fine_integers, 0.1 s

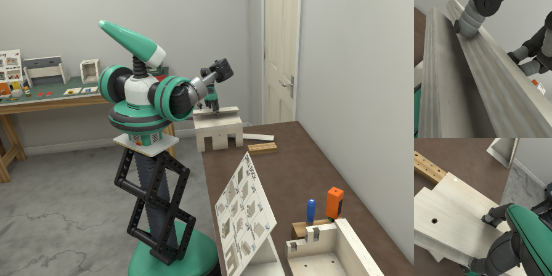R 450 -63 182, 8 1 -100, -72 -69 -7, 50, tips 15 14 124, 24 80 125, 6 78 125, -10 43 56, -22 42 51. L 391 -126 105, -71 -70 -5, -70 71 -2, 13, tips 14 -30 124, 21 -58 125, 4 -58 125, -13 -57 121, -28 -56 109. Base. Camera -924 -1190 971, 66 58 -48, 63 -78 -8
45030,-6310,18237,-28453,12202,-1125,5020,1515,1356,12437,2411,7982,12517,575,7769,12461,-995,4309,5562,-2178,4171,5106,39059,-12581,10532,6158,-15335,6099,1290,1371,-2974,12412,2150,-5763,12538,389,-5766,12459,-1265,-5743,12082,-2789,-5622,10908,0,0,0

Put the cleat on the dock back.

45123,-5994,18004,-28421,12040,-1391,3572,1625,2415,12326,2339,7421,12482,562,7527,12403,-1007,4338,5538,-2129,4125,5174,39072,-12602,10548,6251,-15387,6026,0,1872,-6772,10612,2045,-4166,11852,451,-4751,11972,-1153,-5074,11807,-2724,-5353,10826,6,9,3
